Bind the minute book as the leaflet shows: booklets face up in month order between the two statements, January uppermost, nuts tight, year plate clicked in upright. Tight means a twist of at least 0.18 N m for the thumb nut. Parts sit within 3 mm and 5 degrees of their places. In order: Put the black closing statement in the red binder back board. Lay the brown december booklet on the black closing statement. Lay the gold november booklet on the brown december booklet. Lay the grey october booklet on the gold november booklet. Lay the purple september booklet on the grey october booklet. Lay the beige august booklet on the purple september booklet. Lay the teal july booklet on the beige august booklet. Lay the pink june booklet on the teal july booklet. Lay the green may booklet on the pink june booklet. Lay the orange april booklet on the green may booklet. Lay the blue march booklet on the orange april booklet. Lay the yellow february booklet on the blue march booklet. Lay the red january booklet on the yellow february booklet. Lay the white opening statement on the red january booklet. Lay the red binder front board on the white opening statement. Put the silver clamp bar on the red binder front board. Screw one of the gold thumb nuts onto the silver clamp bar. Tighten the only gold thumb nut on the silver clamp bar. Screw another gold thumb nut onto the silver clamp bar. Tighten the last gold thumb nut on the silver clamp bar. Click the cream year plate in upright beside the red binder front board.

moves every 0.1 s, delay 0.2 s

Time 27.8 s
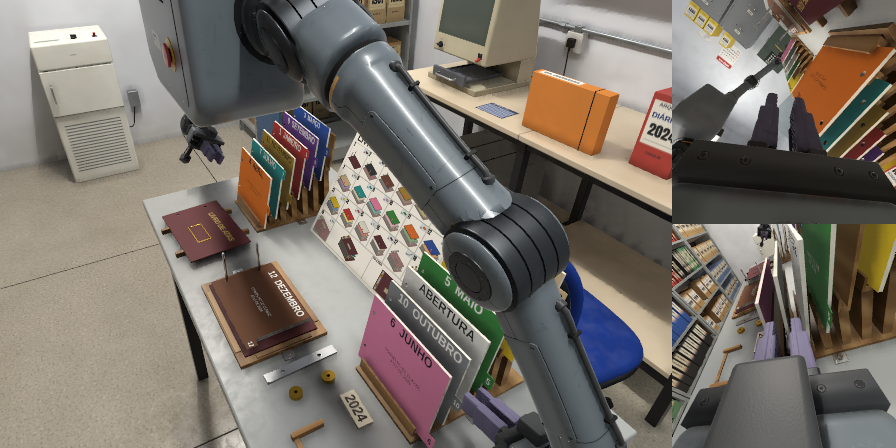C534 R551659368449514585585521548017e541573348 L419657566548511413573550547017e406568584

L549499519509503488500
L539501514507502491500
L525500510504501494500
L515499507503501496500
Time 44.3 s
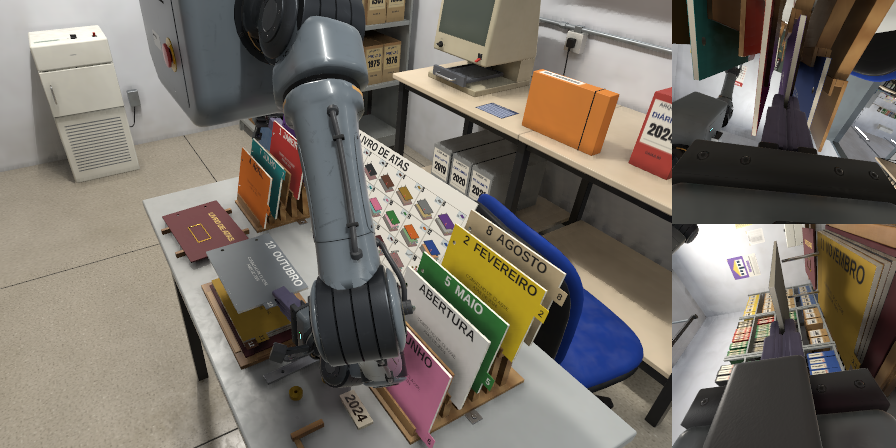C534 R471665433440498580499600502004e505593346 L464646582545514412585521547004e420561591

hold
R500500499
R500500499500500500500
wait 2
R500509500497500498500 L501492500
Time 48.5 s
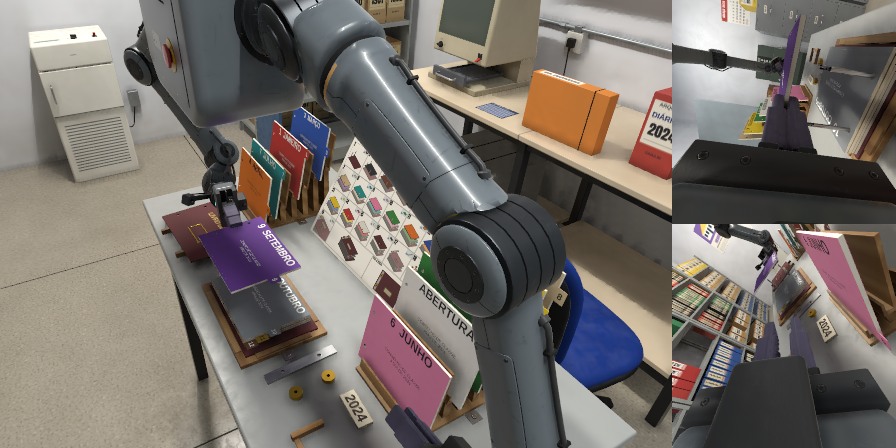C534 R525655357452509587572561533017e537569341 L446658475535501406500600501004e387588556

R557486531504498491500 L500506500
R555486536504498492500 L500502500
R554486536504498492500
R553486535503499491500
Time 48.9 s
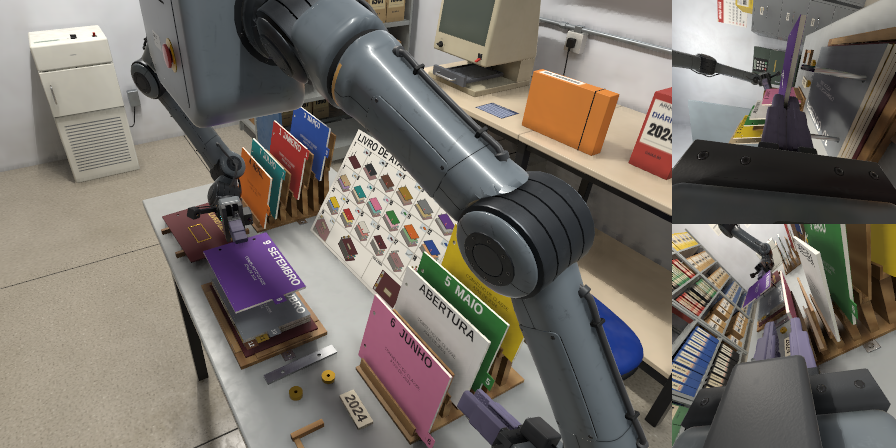C534 R550648363451511586581542541017e544564344 L448664471535501406499600501004e390593553

R553485533503499491500
R548486530503498493500
R541488528503499494500
R530491521502500495500
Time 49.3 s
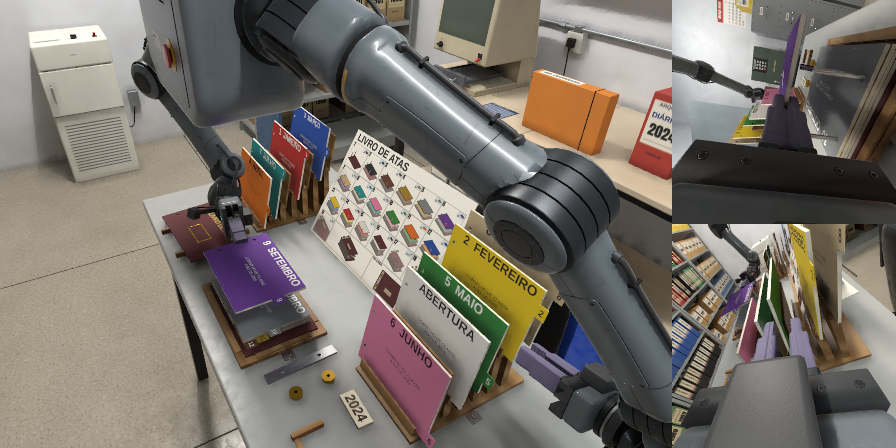C534 R574642377450513585584529545017e552563351 L448664471535501406499600501004e390593553

R518494512501500497500 L499499500499501500500
R509497506
hold
hold
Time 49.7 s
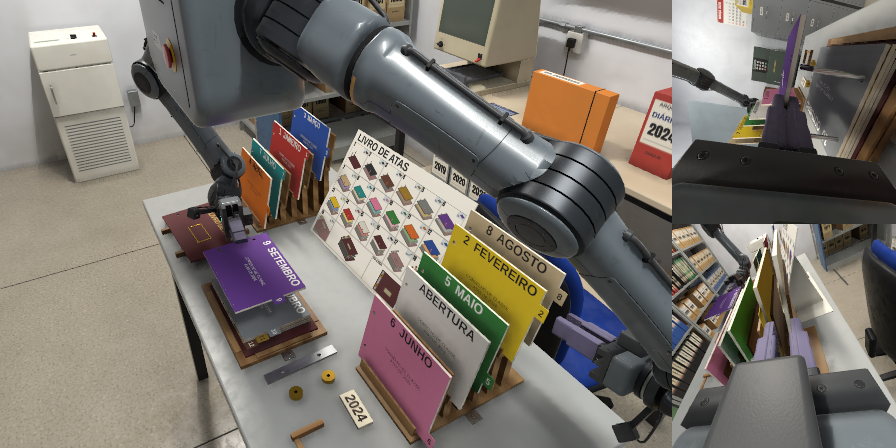C534 R588637387449514585585521547017e556564358 L448664471534501406499600501004e391593553

hold
R497501504 L503500500499499500500
R494502509 L505500501
R491502514 L504501500500499500500
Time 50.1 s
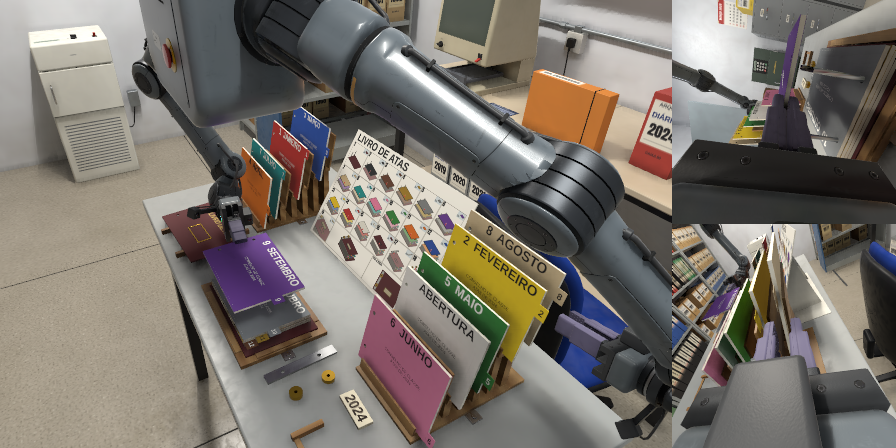C534 R588637387449514585586521547017e557564358 L447664471534501406499600501004e391594553

R490503517 L502503500
R491503515 L501505500
R494502510500500500483 L501507500
R497501506 L500505500
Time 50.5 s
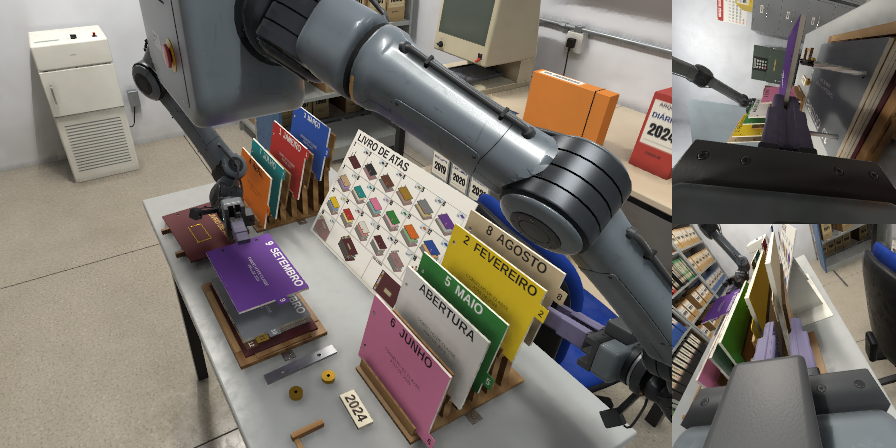C534 R585638393449514585585521547017e556561356 L449665471535501406499600501004e391594552

R498500502 L500502500
hold
hold
hold
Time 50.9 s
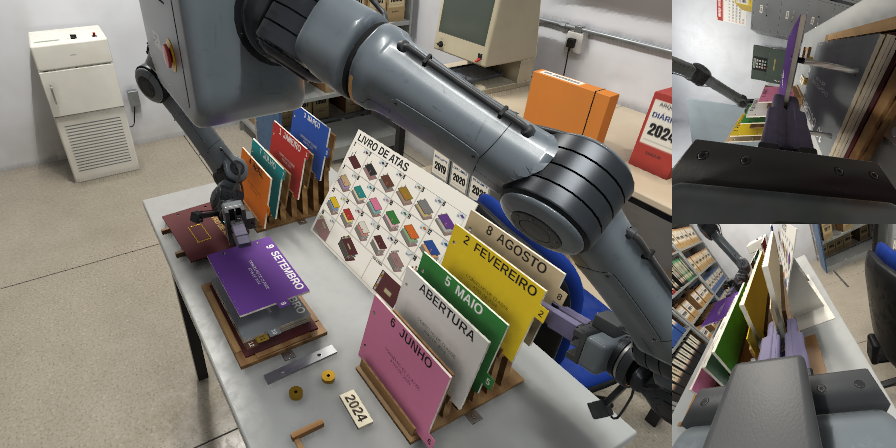C534 R583639396449514585585521547005e556560354 L449667472535501406499600501004e393596552

hold
hold
R501492502 L500508500503500501500
R503480503500500500500 L500516501506500503500
R508462504503499501500 L500517500507500504500
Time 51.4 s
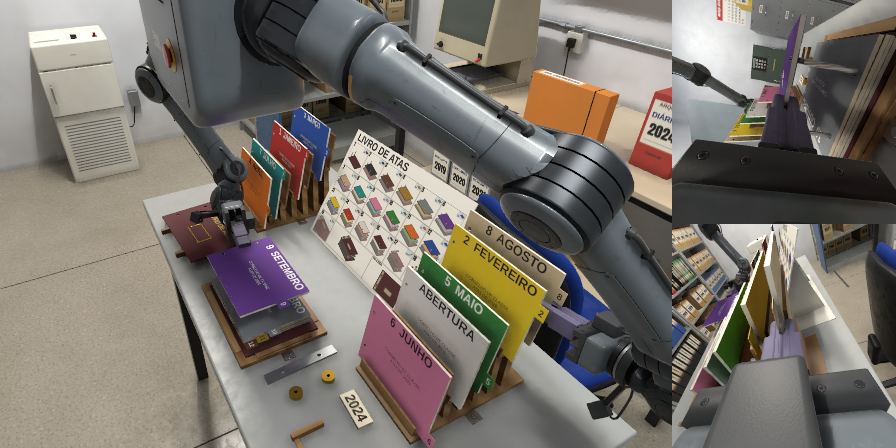C534 R583639396449514585585521547004e556560354 L449667472535501406499600501004e393596552

R511447506506498503500 L501515501507500504500
R512439507508497505500 L501509501505500503500
R511437507509496506500 L501504500502500501515
R502437503509496507500 L500501500500500500513
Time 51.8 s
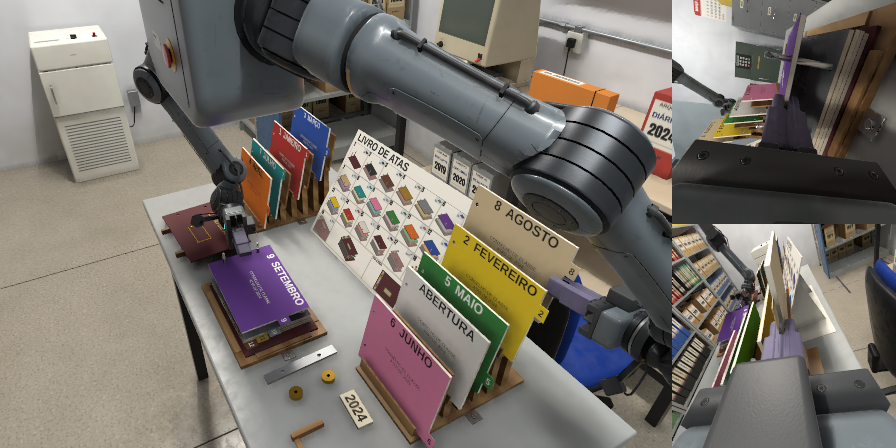C534 R585624398448510585584521549004e555550350 L449674472534513407494599511004e392596551

R490443497507497509500
R470474488502499512500
R453508481498500513500
R447525478496500513500
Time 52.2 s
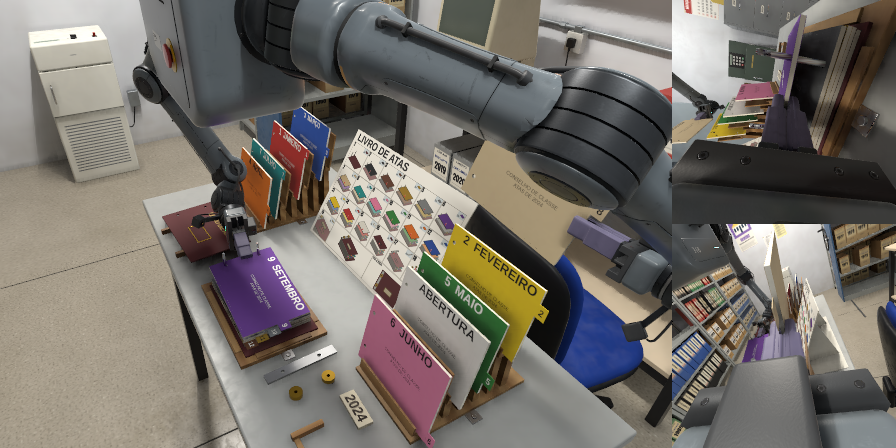C534 R586597399443495582579524556004e551540343 L449675472534515407493599514004e391596551

R448527477495500512500
R450526476494501511500 L500502499503500502500
R450525476494501511500 L499504499506500504500
R447525477494501512500 L496504504508500504500
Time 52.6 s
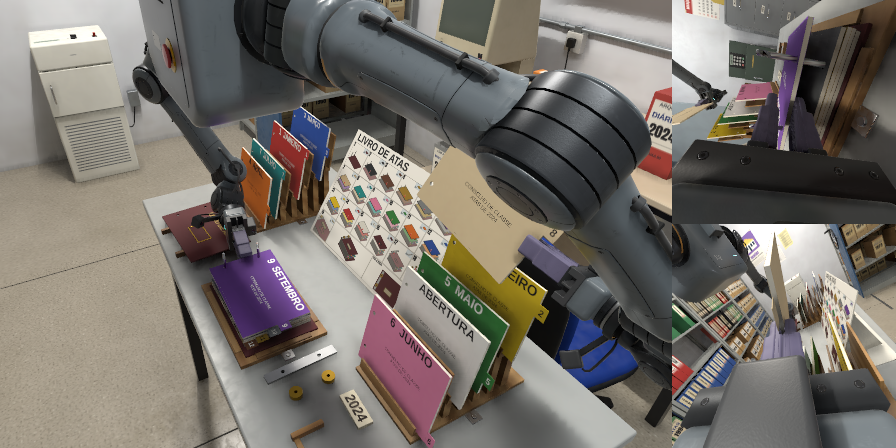C534 R565604390445489583573541554004e540539334 L449675472534515407493599513017e392596551

R446526478495501512500 L494504512509501504500
R447527478495500511500 L489501526506500501500
R449527479494500511500e506510505 L483496537502499495500
R450529486492500513500e508517507 L477490545500498488500e495489512
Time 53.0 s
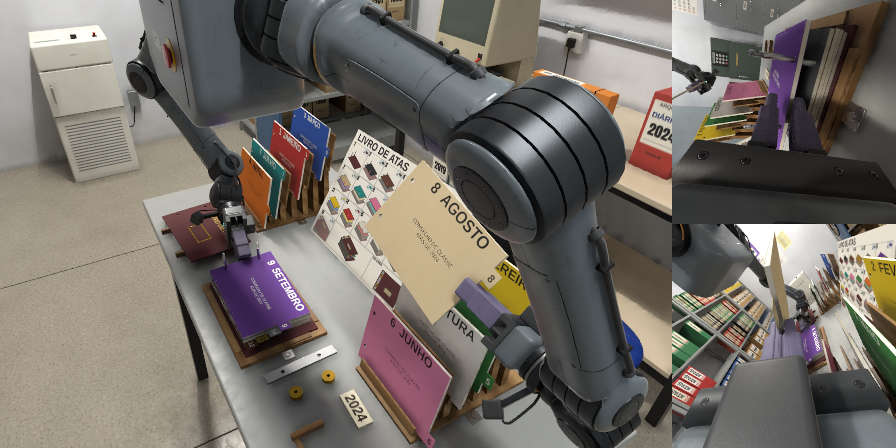C534 R542616380449487585565558548004e534539330 L448677474532527409487596524017e388592552

R451530493492499514500 L472485547499497484500e496476521
R449535501490499517500 L473485544500497483500
R448536512488499519500 L476488544501498484500
R452533519488499519500 L478489540501498485500
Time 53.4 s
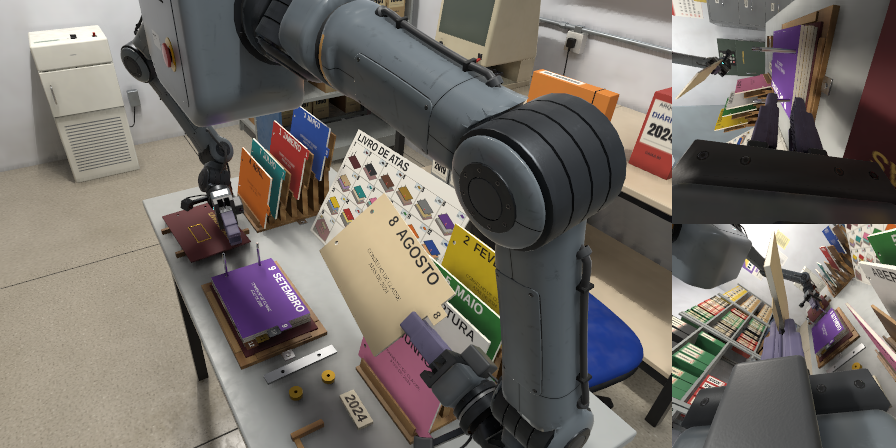C534 R524625374451487586555572542004e537543333 L438673492539523411501597525017e385583560

R459530524488498518500 L480490539501499486500
R466528528489498517500 L480490540502499486500
R471524530490498515500 L481490542503500486500
R472520531491498513500 L481492543505501486500
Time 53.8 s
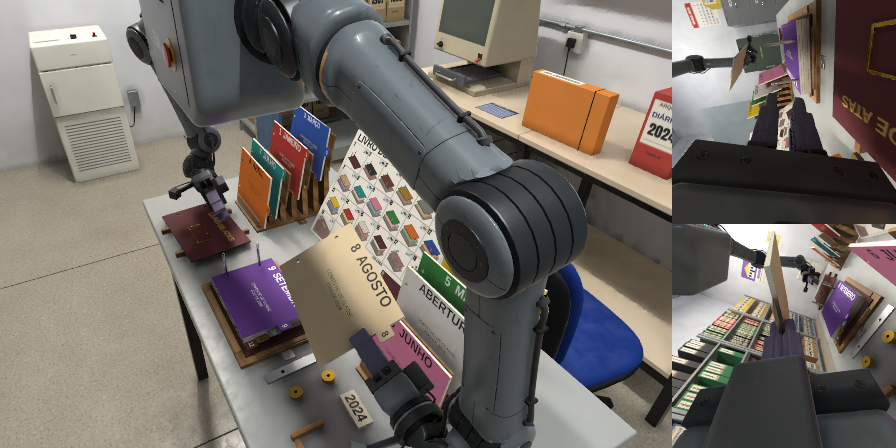C534 R506639381452490587535589530004e534559335 L429668511545515412522594527017e387576568

R472517532491498511500e470517494 L483493545506501485500
R472516537492497510500e473515497 L483492549507501484500
R471515543492496508500 L484492555509501483500
R469512550493495506500 L486492560510502481500
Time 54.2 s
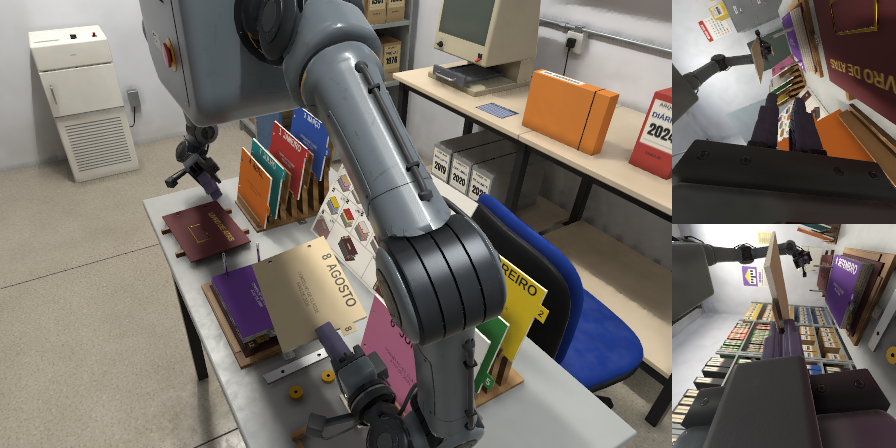C534 R493648395451492587514598517004e520570333 L421664530548511413542584533017e395573576

R465508552494494505500 L491492565512502479500
R466508551495494504500 L507495561513503478500
R469512545495494503500 L528499550514505478500
R478516534497496502500 L543503535514505480500
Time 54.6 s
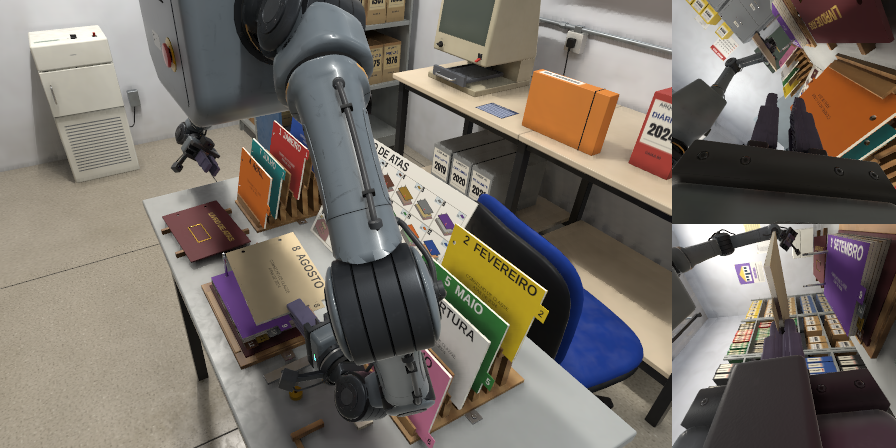C534 R479654416445497584503600506004e509579335 L416660557549510413565562544017e405571582

R489519519499498501500 L546505522511504484500
R496516507 L538505512508503488500
R499508501 L526504505506502492500
L514502503
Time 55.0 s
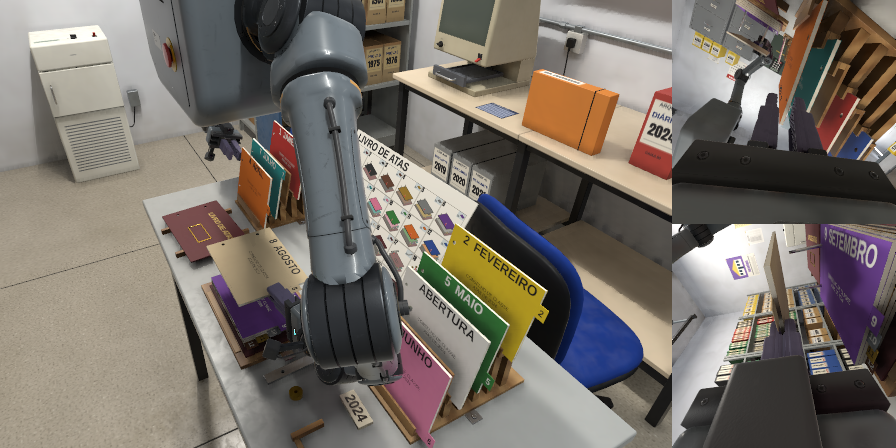C534 R469661431440499580499600501004e503590342 L431660574546513412583530547017e413573584

R499500500 L505500501501500499500
hold
hold
hold
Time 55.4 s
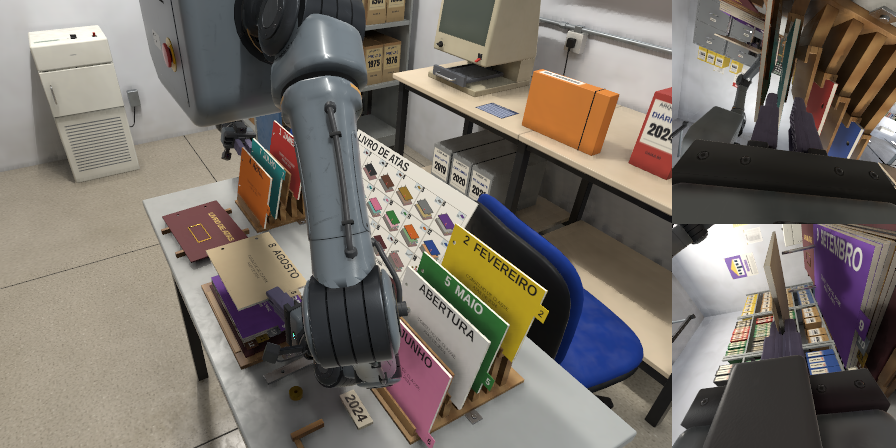C534 R468663431440499580500600500004e504591344 L439661576545515412586521547017e415573585

R500500498 L503501494
R500501497501501501500 L505501488
R500502497 L506501486
R499503499 L504500488500500500483
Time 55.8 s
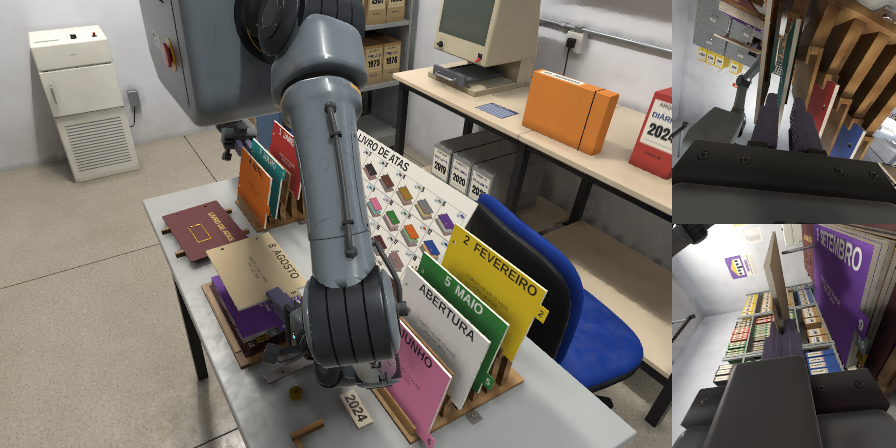C534 R468663431440499580499600501004e504591344 L439661574545515412586521547017e415572585

R499505500 L502500493
R499507500 L501501498
R500506501
hold
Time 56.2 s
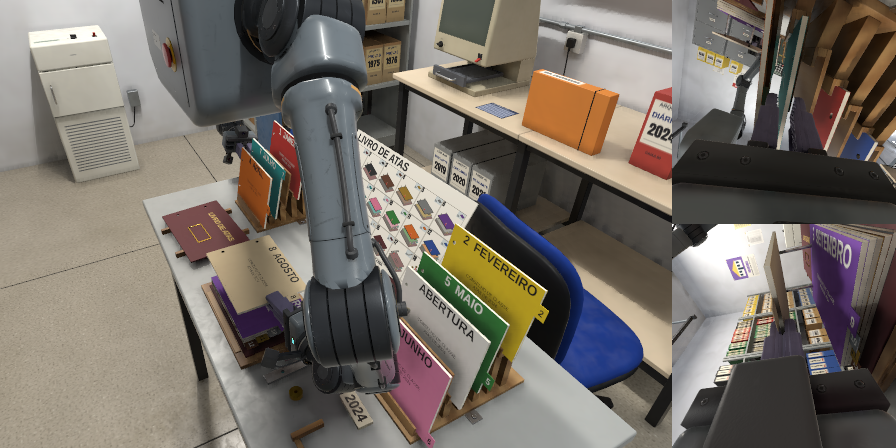C534 R468665430441498581499600501004e504592345 L441661570545514412586521547013e413570585

hold
R499500500
hold
hold
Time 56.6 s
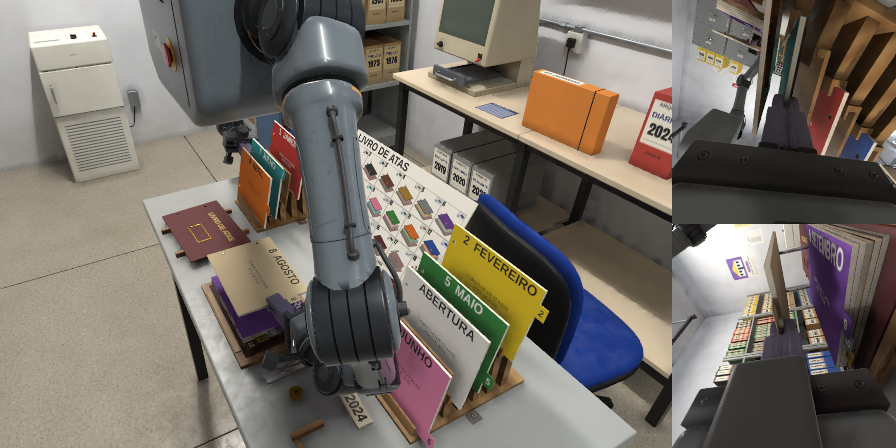C534 R468666430441498581499600501004e504593346 L441662570545514412586521547004e414571585

R500509500498499499500 L501492500
R500518501496499498500 L503482501
R499520502495499497500 L505465505497500498500
R499519501493499496500 L507450506494500497500
R499511500495500498500 L508442505492501496500
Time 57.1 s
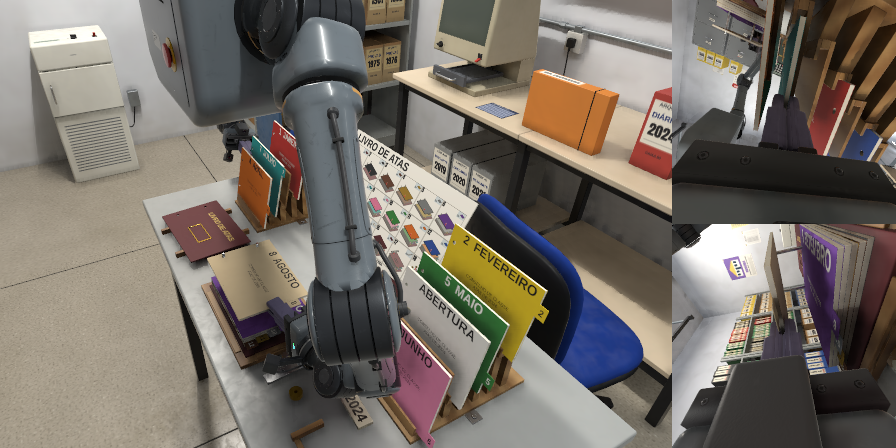C534 R468670430440500580500600500004e505595348 L442658570545515412586521547004e412566587

R499505500498500499514 L508440505490501495500
R500501500500500500506 L509439502488501495500
L506443498487501497500
L490464487485501505500
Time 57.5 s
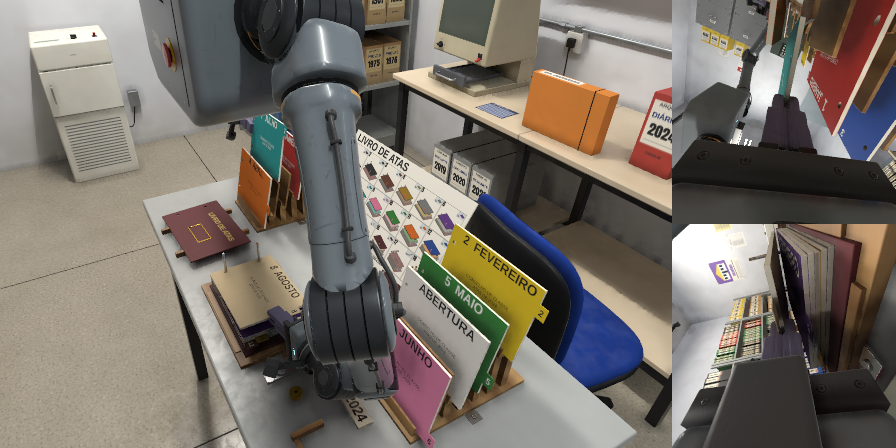C534 R468675431440508580504600492004e503596349 L445634572545503411587522544004e406549591

L472488476484501514500
L462507468486501519500
L460518466487501521500e496506496
R500502501497500498500 L464523465488501522500e503513499
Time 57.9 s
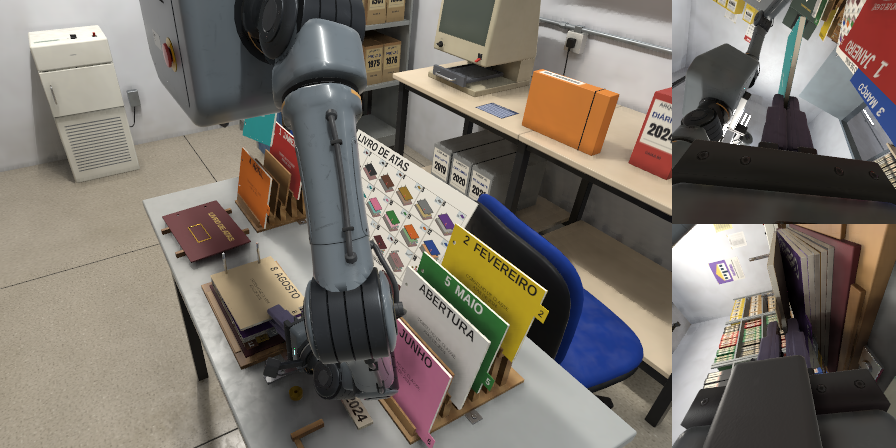C534 R468675431440508580503600493010e504596349 L441619567544488411585537538004e398541589

R501504500494500497500 L470523464489502521500e506517500
R505503496494500497500 L481521465490502519500
R508503492495500497500 L493520467492502516500
R511502489496500497500 L499519467493502514500
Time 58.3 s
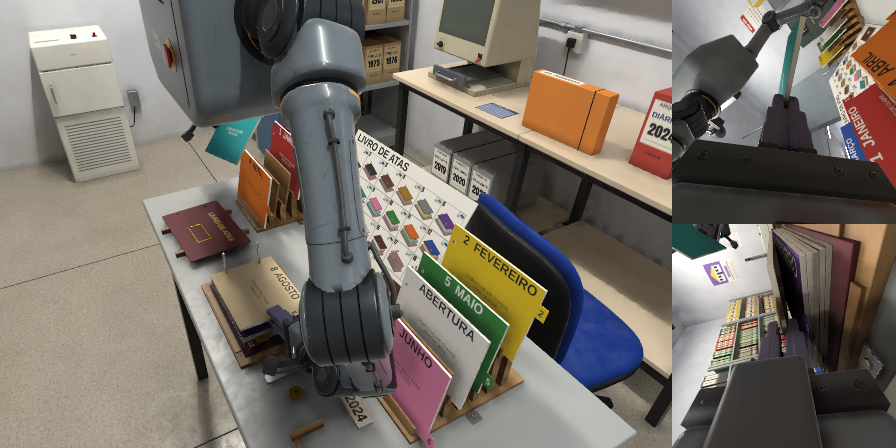C534 R468676431440513579505599488010e502595347 L425628551547488413568569527004e398545588

R512500486498500498500 L502517467494502513500
R512499484500500499500 L505516468494501513500
R513499484501500499500 L506516469494501512500
R516496479504501497500 L508516467494501512500
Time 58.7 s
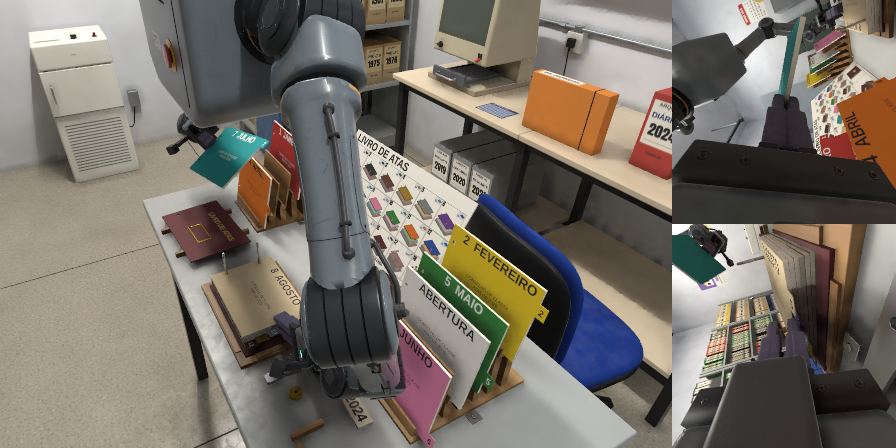C534 R472677426441519578509598483010e504591343 L423636537548490413550585518004e398556586

R520490471508503494500 L513517464495502513500e481518480
R522486463511503491500 L516519460495502513500e483518479
R527484455512503489500 L519520456495502513500e486522477
R533482449514503487500 L521520452495503514500e488525475
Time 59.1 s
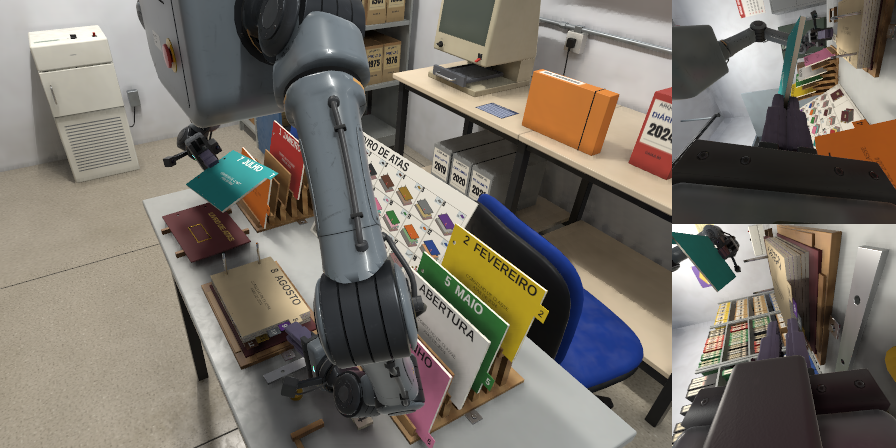C534 R479675417443517581514598489010e508586340 L426644522548492412532594509004e390565578

R534482446514502485500 L523516448497504512500e491523476
R534484448514502485500 L524510447498505510500
R533487454513501485500 L522506451499505508500
R534490459511500485500 L520505455499505506500
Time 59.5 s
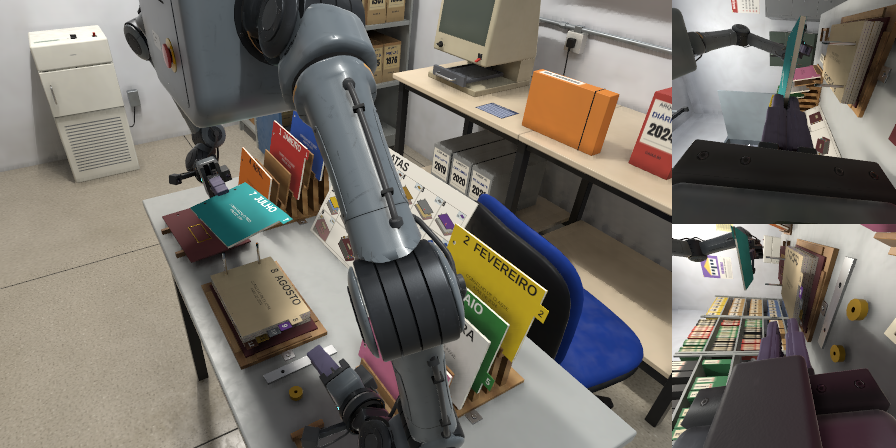C534 R492667395449512585534594507010e517577336 L435652501544496410513599502004e385575567

R536491457510499484507 L519508457500505504500
R539491453510498483500 L520515458500505504500
R542492453510498481500 L516519467500504503500
R544494456511498479500 L508518482
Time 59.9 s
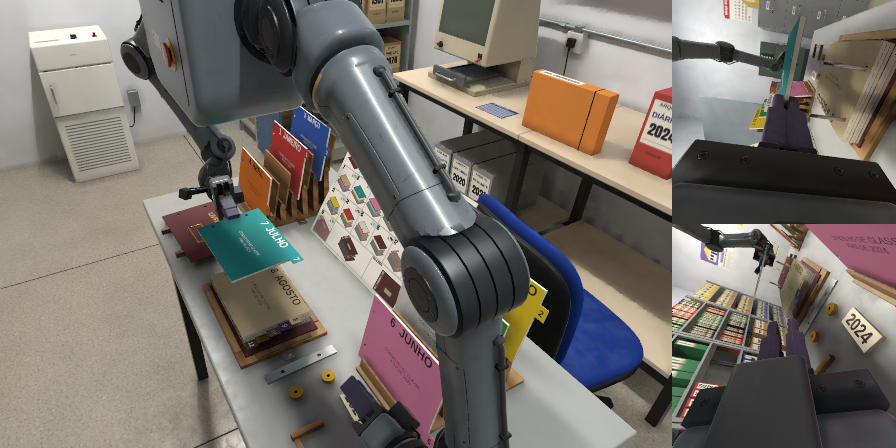C534 R507662375452509587555581522010e531573340 L444656480537500407502600501004e385585558

R545499470512497477500 L501513495
R545507489512495476500 L499507501
R541512506510495478500 L500502502499500500500
R532514519508496481500
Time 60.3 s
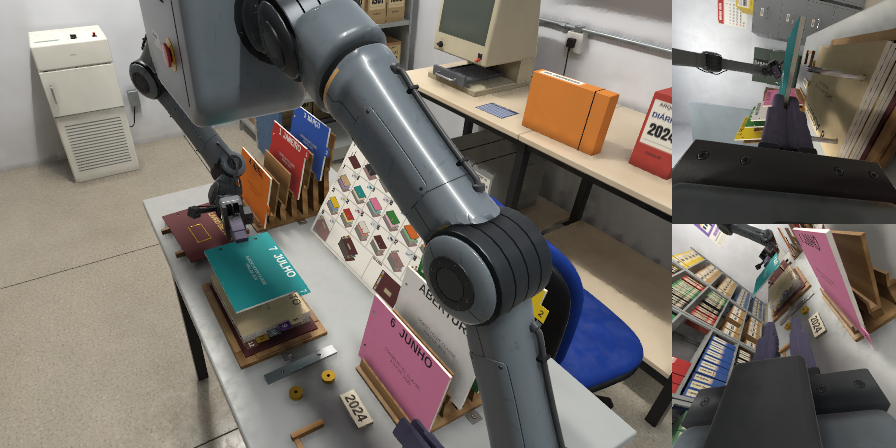C534 R527659355452510587576555536017e536575344 L448663470534501406500600501004e390593552

R522513521506497486500 L500500500
R513509516504499491500
R507505509502500495500
R502502503500500498500
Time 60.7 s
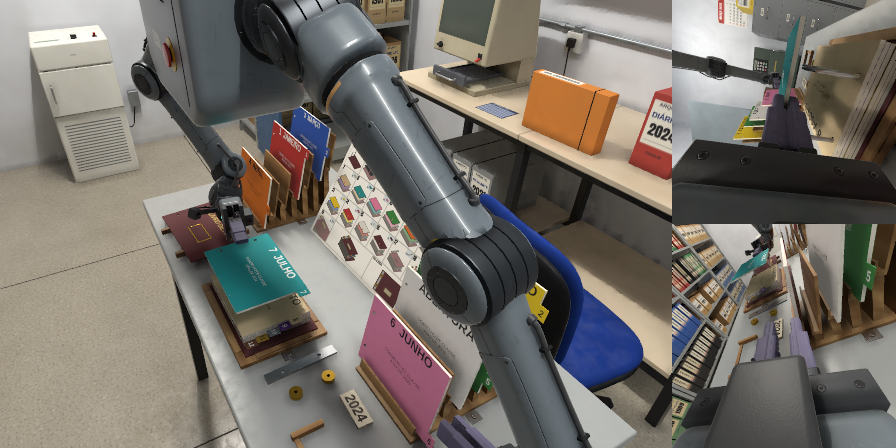C534 R542664360449513585584526547017e537583352 L448664471534501406499600501004e391594552

hold
R500501500
hold
hold
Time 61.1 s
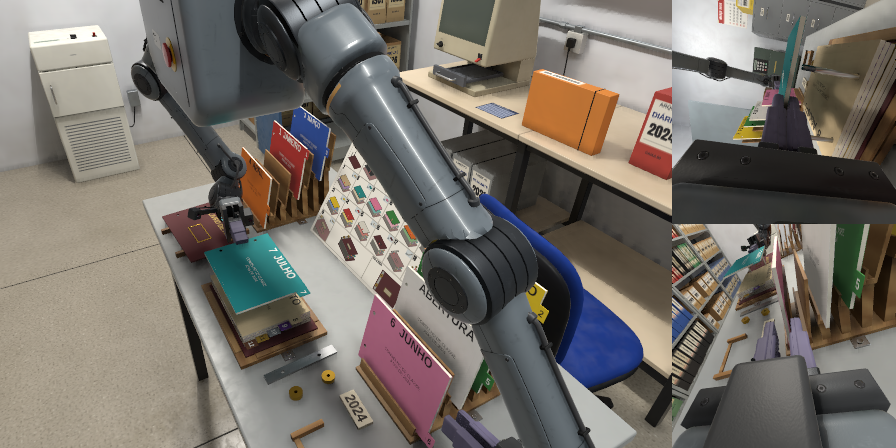C534 R543665363449514585585521548017e538583353 L448664470534501406499600501004e391594552

R498500504 L501500503
R495501510 L502500505
R491502516 L502502504499499500500
R489502519 L501504501
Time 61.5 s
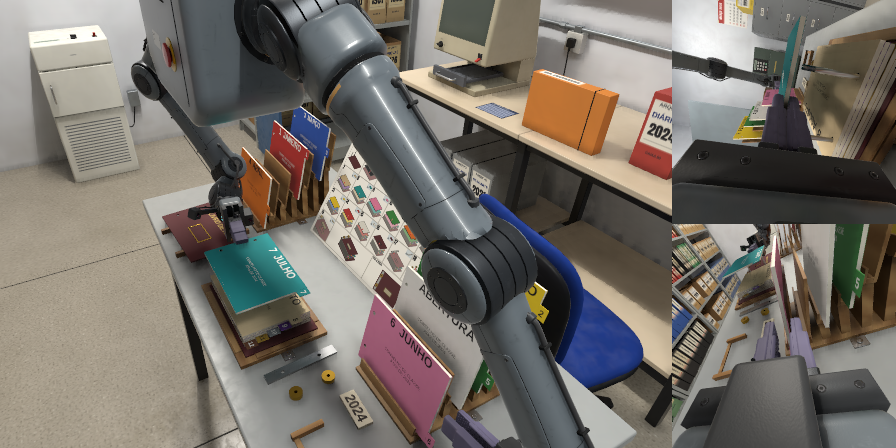C534 R543666363449514585585521547017e538583353 L448664471534501406499600501004e391594552

R490501515 L500506500
R494501510500500500483 L500507500
R497501506 L500505500
L500503500
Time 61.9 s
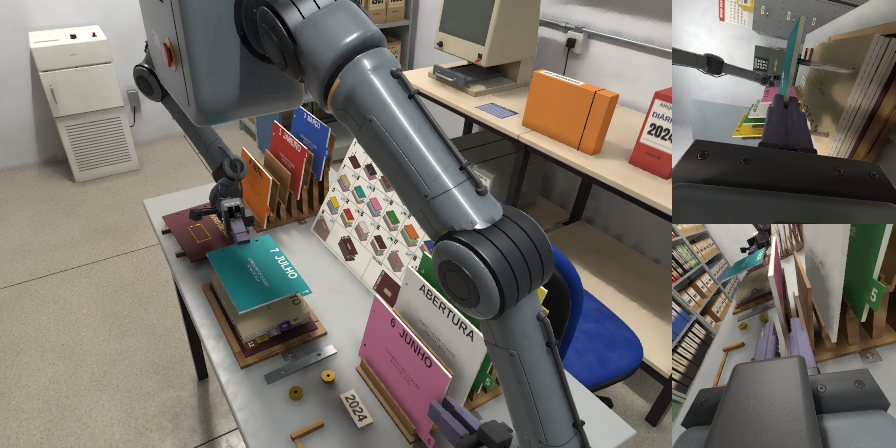C534 R539666370449514585585521547017e539577349 L449666472535500406499600500004e392595552

R499501500
R500501500
hold
hold
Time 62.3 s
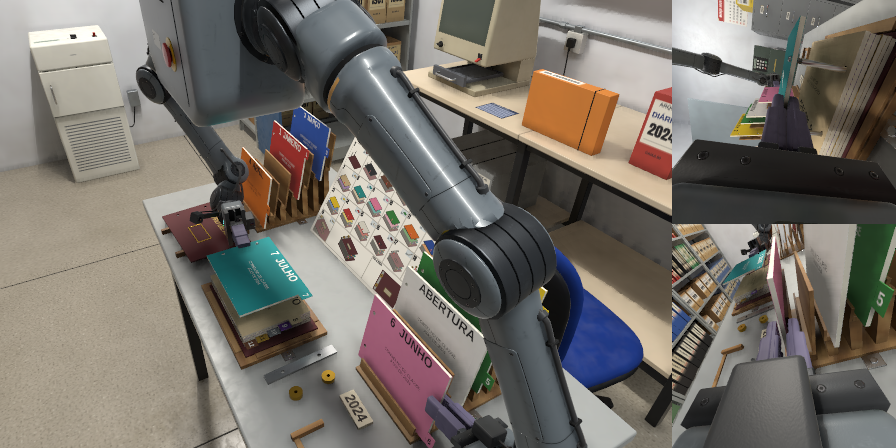C534 R538667372449514585585521547005e539577349 L449667472535501406499600500004e393596551

hold
hold
R501492501 L501506500503501501500
R503482502 L501513500505501503500
R507466503504500502500 L502515500506500503500
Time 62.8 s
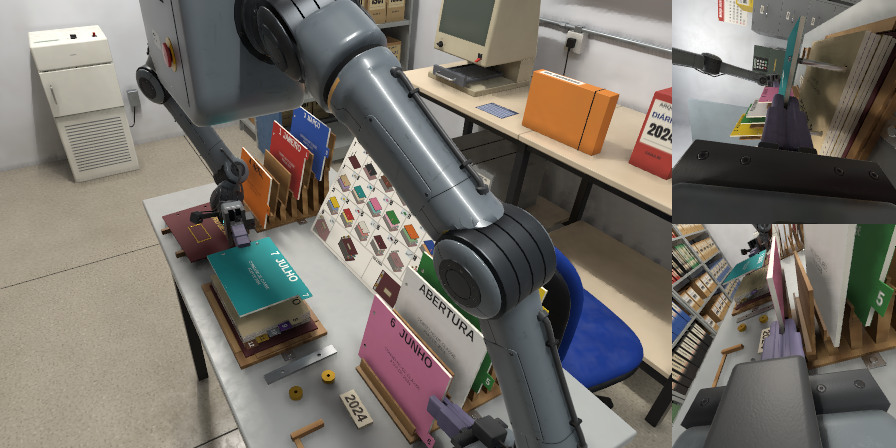C534 R538667372449514585585521547004e539577349 L449668472535501406499600501004e393596551

R509452505508500504500 L501517501508500502500
R509442504511500506500 L501515501508499500500
R506438503512499509500 L501505501502499500514
R496446500508499514500 L501502501500500500513
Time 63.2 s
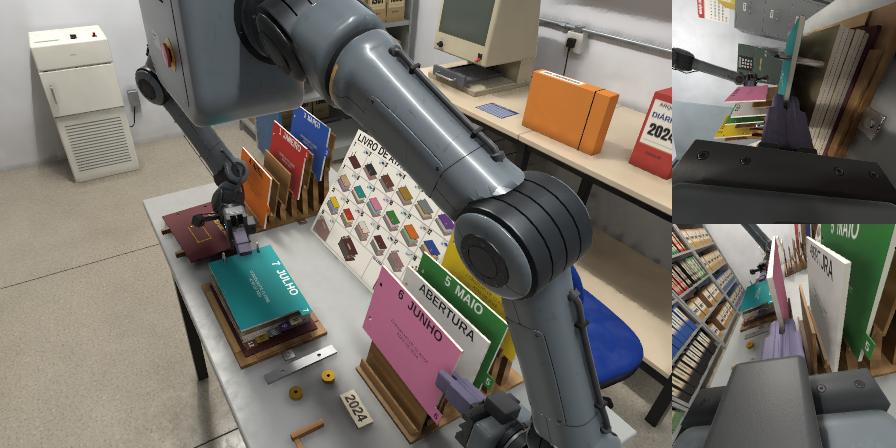C534 R541650374449507586585521549004e542564343 L449674472534511406495599510004e393596551

R486459496503499519500 L501500500
R475481493496499522500
R467499493491499522500
R462508494489498522500
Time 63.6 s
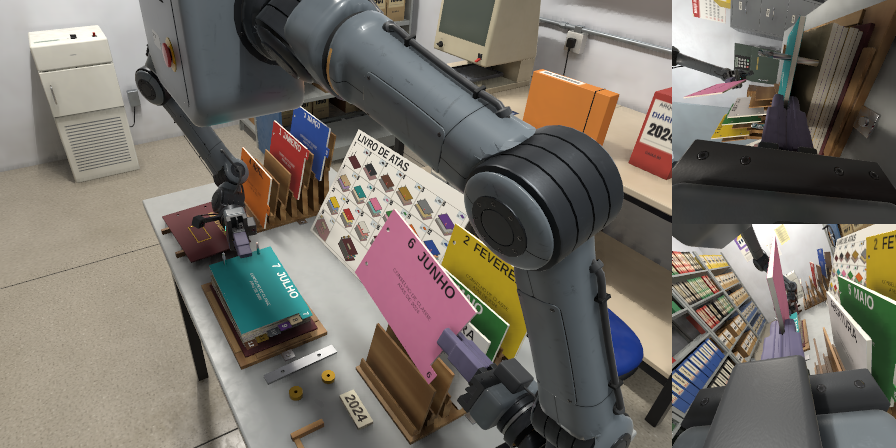C534 R537630373449488585578536552004e541551337 L449675472534512407494599511006e393596551

R461511496488498521500 L499500500
R462513503488498521500 L499501499503500502500
R464516510488498521500 L497502500506500503500
R466518521487498520500 L492502513505500502500
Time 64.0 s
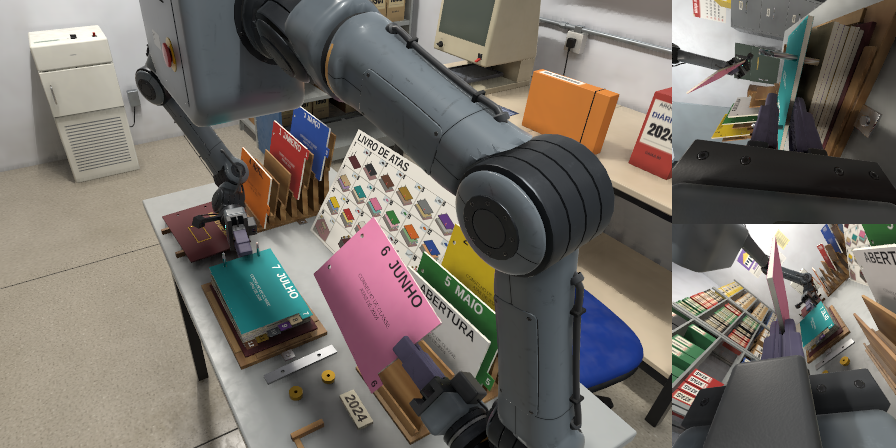C534 R521633372452487587560567544004e539552336 L449675472534512407494599511017e393596550

R467519528487497519500e490528504 L489500526
R471517528490497516500 L486496532501499496500
R476514526492498513500 L483494531502498493500
R478512523493499512500 L482493528502497491500
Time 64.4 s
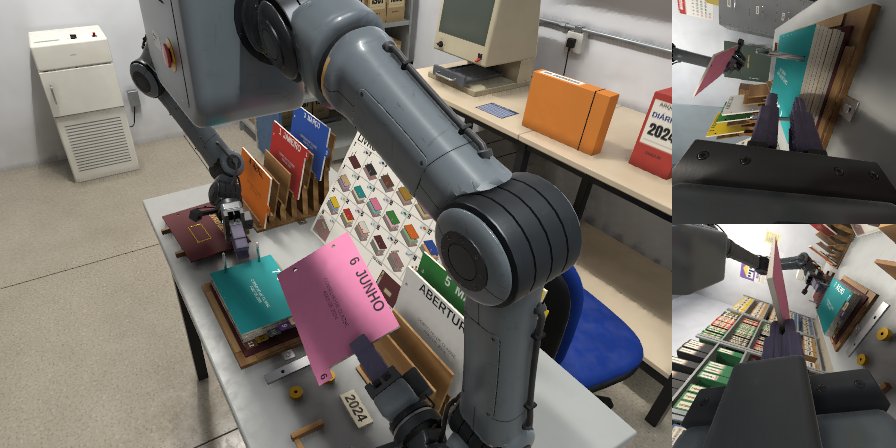C534 R506641381452490587535589530004e536561337 L446675479534518408492598517017e390593553

R478513525493499511500e470516493 L481492530502497490500
R476515532492498510500e469510490 L478490539503497488500
R474516537491497510500e470511493 L474488546503497486500
R472515543492496509500e470516499 L472488552504498483500
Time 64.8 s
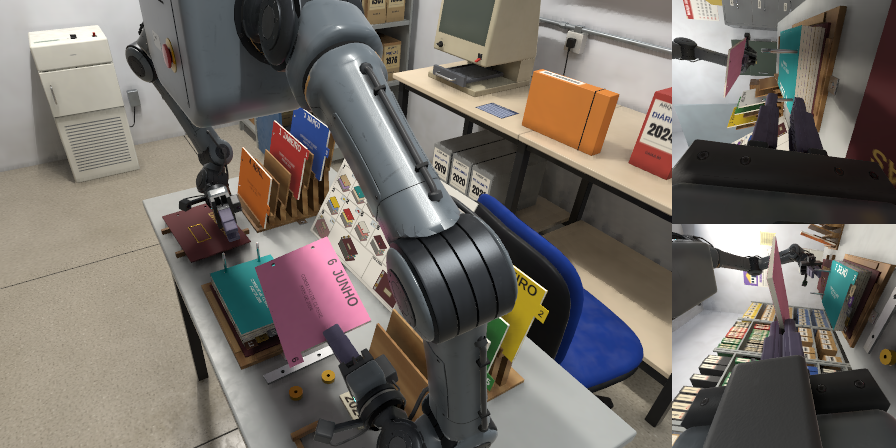C534 R496647392452491587518596520004e525571335 L438671493540516410506598520017e387585560

R469511547493495507500 L472488556506498481500
R467508550494495505500 L474488560507499481500
R467508551494494504500 L476488562508500481500
R472511546495495503500 L481490561509501481500
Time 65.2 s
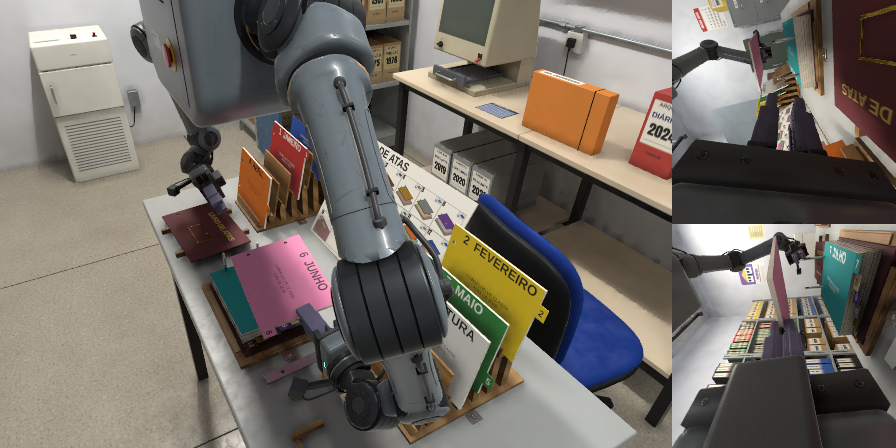C534 R483653412446496584504600508004e512577334 L426666517546512412530591528017e388576569

R478516539497496502500 L483491558509501482500
R484518526498497502500 L484492557510502482500
R491516512499498501500 L485494561511502480500
R497511503 L496498558513503478500
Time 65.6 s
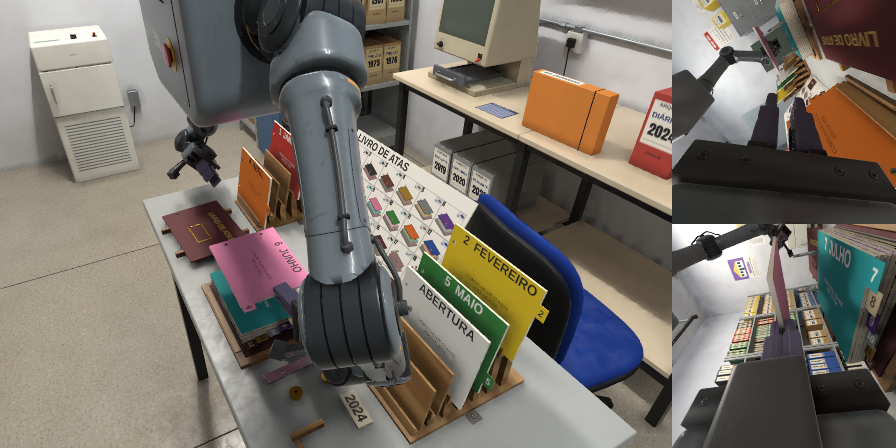C534 R472659431441499581500600501004e503588340 L417661544549510413554575539017e400571580

R499505499 L514504546514505477500
R500501499 L528509533514505478500
L535513520513504481500
L531512509510503486500
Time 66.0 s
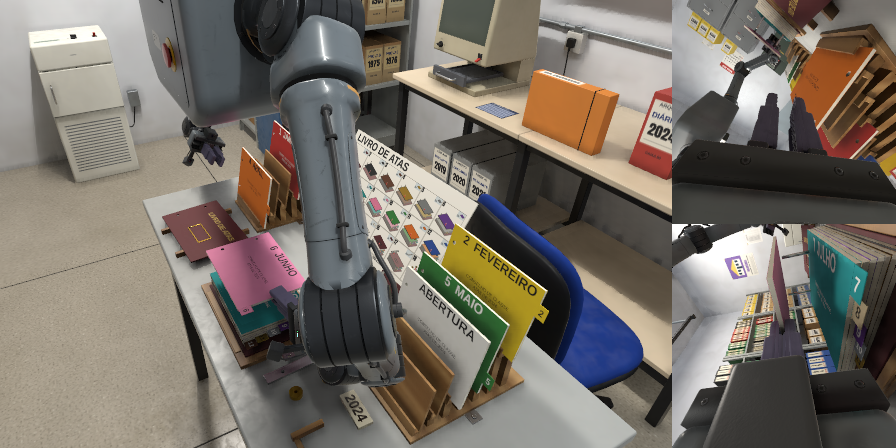C534 R470663432440499580499600500004e503592345 L419661567547512412577543547017e407573582

L521509504507502492500
L511506502504501496500
hold
hold
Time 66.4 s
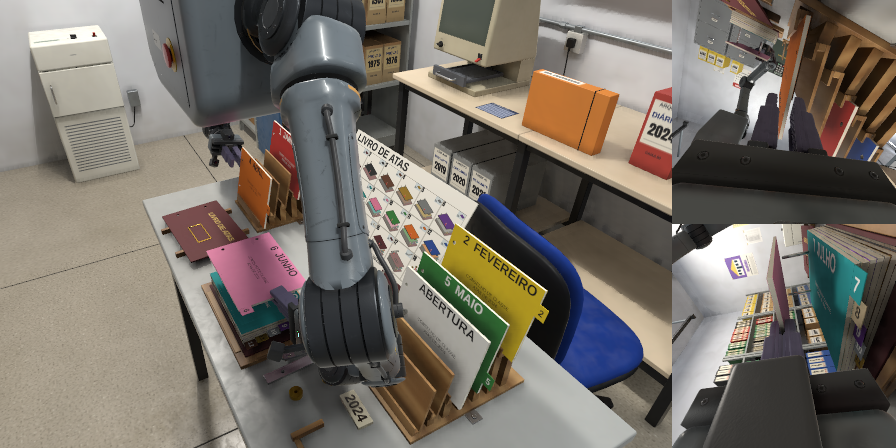C534 R470663432440499580499600500004e503592345 L430665572545515412585522548017e413576582

hold
R500501499501500501500
R501503498
R500506499
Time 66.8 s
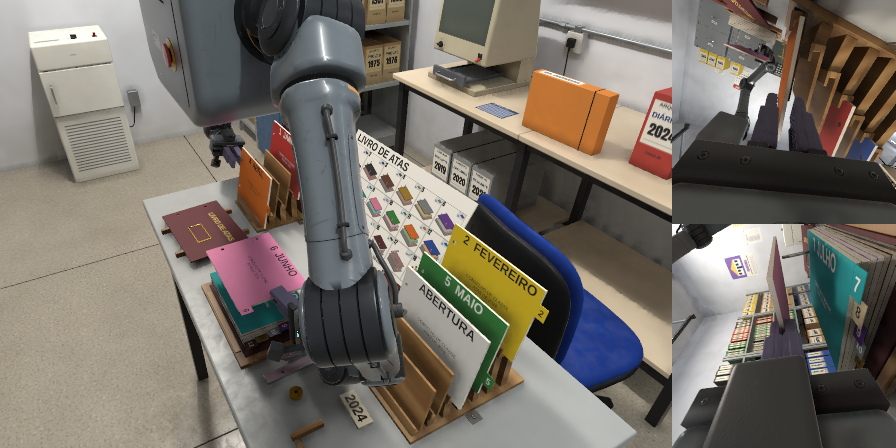C534 R470663432440499580499600501004e503592345 L431665572545515412585521548017e413576582

R500508500
R500506500
hold
hold
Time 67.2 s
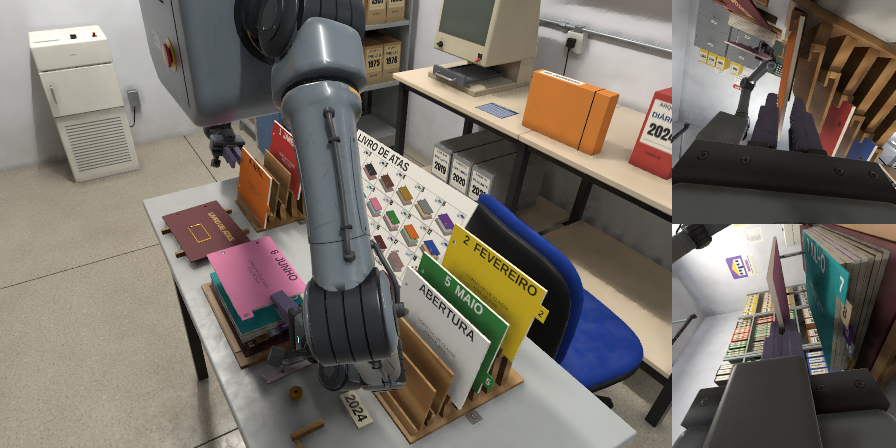C534 R470666432440498580499600501004e504594347 L431665572545515412585521548017e413576582

R500500499
hold
hold
R500507501499500499500
R500515501497500498500
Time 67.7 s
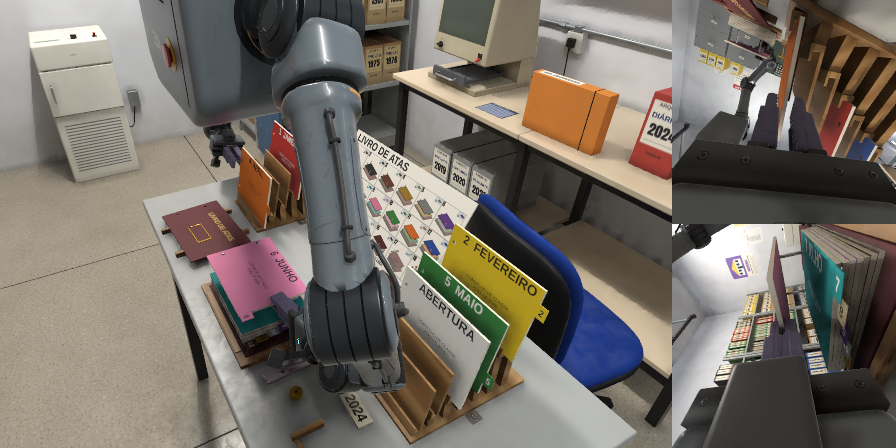C534 R470666432440498580499600501004e504595347 L431665572545515412585521548017e413576582

R499517501496500498500
R499515500496500498500
R500509499
R501503499500500500514
